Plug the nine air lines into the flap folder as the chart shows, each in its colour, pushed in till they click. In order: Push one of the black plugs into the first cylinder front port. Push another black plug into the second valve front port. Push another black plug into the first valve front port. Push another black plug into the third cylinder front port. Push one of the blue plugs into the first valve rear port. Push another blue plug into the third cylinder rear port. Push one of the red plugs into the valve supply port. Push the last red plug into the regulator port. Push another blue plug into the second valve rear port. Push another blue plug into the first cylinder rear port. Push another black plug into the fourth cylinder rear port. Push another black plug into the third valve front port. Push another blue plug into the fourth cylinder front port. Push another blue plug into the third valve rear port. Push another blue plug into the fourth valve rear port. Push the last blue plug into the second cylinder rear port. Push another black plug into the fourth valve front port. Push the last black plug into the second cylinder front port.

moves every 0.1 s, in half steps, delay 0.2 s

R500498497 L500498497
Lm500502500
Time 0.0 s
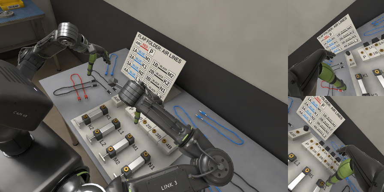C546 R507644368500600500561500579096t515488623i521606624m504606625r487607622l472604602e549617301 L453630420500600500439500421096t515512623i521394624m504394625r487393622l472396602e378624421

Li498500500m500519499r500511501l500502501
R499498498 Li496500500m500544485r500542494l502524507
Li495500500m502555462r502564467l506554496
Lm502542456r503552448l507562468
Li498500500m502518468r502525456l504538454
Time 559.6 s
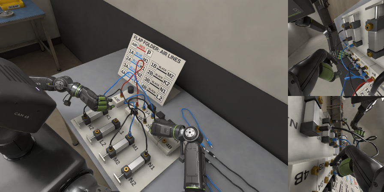C546 R521686378484571569402481496000t511535623i517556625m506545562r490542556l478542551e543664276 L468659392587534536462499593011t515472624i515434625m506457574r490460566l479461560e343641399

hold
R502506499498500501500
R502510499
R500514500498500504500
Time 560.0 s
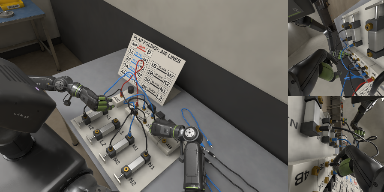C546 R521686378484571569402481496000t510535623i517556625m506545562r490542556l478542551e543664276 L468659392587534536462499593011t515472624i515434625m506457574r490460566l479461560e344641399

R500516497
R500518497497500503500e500502500
R502522499497500503500
R503524500497500503500
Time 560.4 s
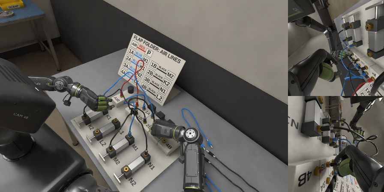C546 R521687378482570569402478496000t509536623i517556625m506545562r490542556l478542551e543665277 L468659392587534536462499593011t515472624i515434625m506457574r490460566l479461560e344641399

R500524500497500503500
R500522500
hold
hold
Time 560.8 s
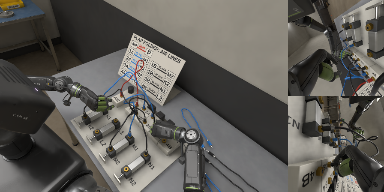C546 R521689378480570568403476496000t507537622i517556625m506545562r490542556l478542551e543665277 L468659392587534536462499593011t515472624i515434625m506457574r490460566l479461560e344641399

R501516502498500501500
R501520502497500503500
R501522502495500504500
R501524502
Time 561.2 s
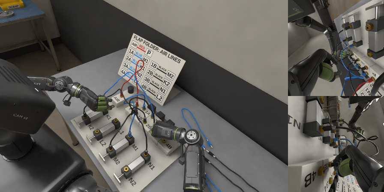C546 R521689378479570568403475496000t506537622i517556625m506545562r490542556l478542551e542666277 L468659392587534536462499593011t515472624i515434625m506457574r490460566l479461560e344641399

hold
R500522503497500500500
hold
hold
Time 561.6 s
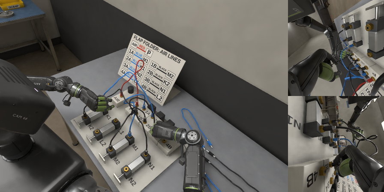C546 R521690378478570568404473496000t505538621i517557625m506545562r490542556l478542551e542666277 L468659392587534536462499593011t515472624i515434625m506457574r490460566l479461560e344641399

R501512502
R501504502
R500498503
R501494502
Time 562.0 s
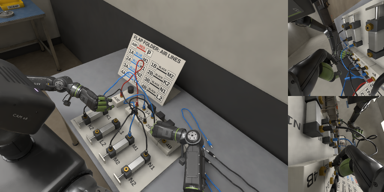C546 R521689378477570568404472497000t505538621i517557625m506545562r490542556l478542551e542666277 L468659392587534536462499593011t515472624i515434625m506457574r490460566l479461560e344641399

hold
R500496500
hold
hold
R500498500t511525490i504473486m500500501r500501500l500500501
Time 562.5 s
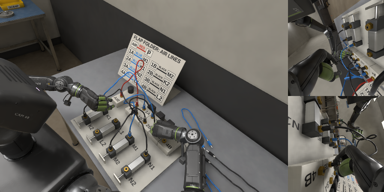C546 R522689378478571567404473497000t507537622i517556625m506545562r490542556l478542551e542666278 L468659392587534536462499593011t515472624i515434625m506457574r490460566l479461560e344641399

Rt510512497i502487494m500500504r500500503l501499503
Rt508496502i499503500m500499509r500498508l501498507
Rt507490502i498510500m500500506l500498504
R504496489t508490502i498511501m500500506r500499504l500499502
R506490479t505492501i497509500m500500502r500500502l500500502
R508488475t502497500i499503500m500500502r500500502
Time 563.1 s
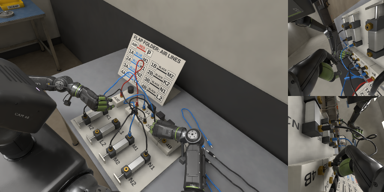C546 R522689378478571567404473497004t512533624i517560625m506544570r490540563l479540556e542666278 L468659392587534536462499593011t515472624i515434625m506457574r490460566l479461560e343641399

R511486472t499501500i499498500m500500502
R523474465i500497500l500500502
R533466461r500500501
R525474474m500500501
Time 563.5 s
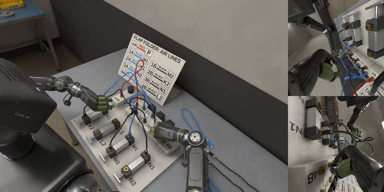C546 R524687374478571567404473497015t516526624i515568625m507544572r490540565l479539558e543665273 L468659392587534536462499593011t515472624i515434625m506457574r490460566l479461560e343641399

hold
hold
hold
hold
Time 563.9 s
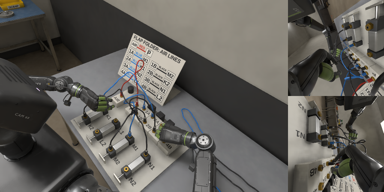C546 R529682368478571567404473497012t515528624i515566625m507544574r490540566l478539560e545662269 L468659392587534536462499593011t515472624i515434625m506457574r490460566l479461560e343641399

hold
R509488489494508505500t500503499i500497499e508486488
R521480482485516510500t501513496i502487496m500500498r500500498l501500498
R527478479482522513500t501505499i501496499m499500500r500500499l501500500
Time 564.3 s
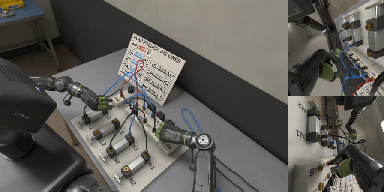C546 R529682368478571567404472498012t515528624i515566625m507544574r490540566l478539560e545662269 L468659392587534536462499593011t515472624i515434625m506457574r490460566l479461560e343641399

R525480484482524516500t501513496i502488496m500500498r500500498l500500498
R524480485482524516500t502520492i503482492m500500497r500500497l500500497
R524482485482524516500t499496502i499504502m500500501r500500501l500500501
R524482485483524517500t500499501i500501501m500500501r500500501l500500501
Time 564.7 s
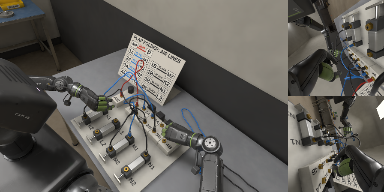C546 R535678364481578560409463518000t516539621i517554622m506544573r490540565l479539558e547658264 L468659392587534536462499593011t515472624i515434625m506457574r490460566l479461560e343641399

R524484482483524517500t499491504i498509504m500500503r500500503l500500503
R524484482483524517500t500494502
R525486484482524516500i499505502
R525486484483524517500
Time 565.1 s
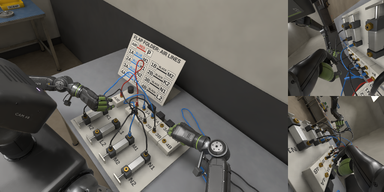C546 R540675361481583553419456539000t515536623i516558625m506544574r490540566l479539559e548654259 L468659392587534536462499593011t515472624i515434625m506457574r490460566l479461560e343641399

R525488484483524517500
R527490482485524516500
R527490482485524516500
R527492482486524517500
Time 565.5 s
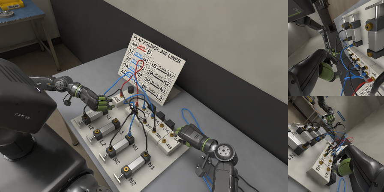C546 R546673357479587545434453559005t515532624i515561626m506544574r490540566l479539560e549650255 L468659392587534536462499593011t515472624i515434625m506457574r490460566l479461560e343641399

R527496482486524517500
R528498481486526517500
R530498480486526517500e502476477
R529500478486524517500
